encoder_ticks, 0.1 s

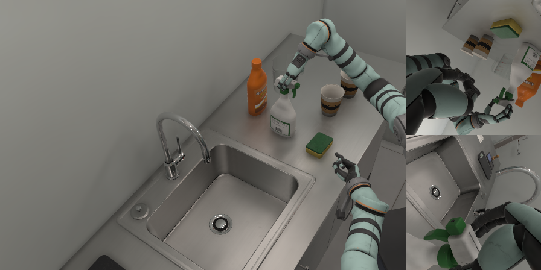R joints -15 64 65 97 -135 125 77, 260 -623 257, 21 -27 -94, 79 61 0, 55, tips 13 6 105, 18 73 105, 3 74 105. L joints 95 11 -92 115 -14 -41 16, 238 -276 240, 56 -82 12, 77 56 31, 0, tips 28 -66 79, 24 -92 102, 5 -33 54. Torso joints 330. Camera 608 415 1156, -1 -69 -72, -98 14 -12
1876,2775,2792,3157,509,3470,2929,55,13,6,105,18,73,105,3,74,105,3134,2168,1003,3360,1884,1586,2226,0,28,-66,79,24,-92,102,5,-33,54,330

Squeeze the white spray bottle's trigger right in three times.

1858,2824,2833,3159,526,3510,2948,60,13,3,105,18,76,106,3,76,105,3134,2168,1003,3360,1884,1586,2226,0,28,-66,80,24,-92,102,5,-33,53,330
